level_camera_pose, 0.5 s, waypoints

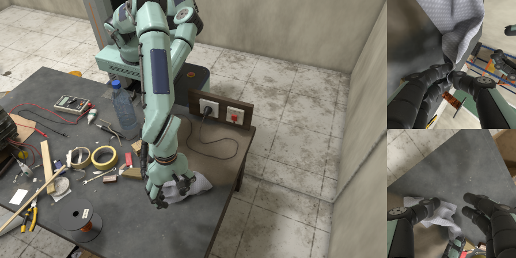R -99 774 410, 0 100 -10, -89 -4 -45, 44, tips 0 -34 176, 15 33 178, -15 33 178. L -194 833 530, -6 53 -84, 39 -77 -51, 0, tips 0 0 175, 15 -6 178, -15 -7 179. Camera 1305, -3 75 66, 100 4 0
R475694352500600490411496455044t500500500i500500500m500500500 L452708383494553416539423449000t500500500i500500500m500500500

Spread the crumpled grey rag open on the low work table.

R471700360499600499400499508035t500503500i500497501m500497501 L452707385494553416539423449000t500475484i500523488m500525487
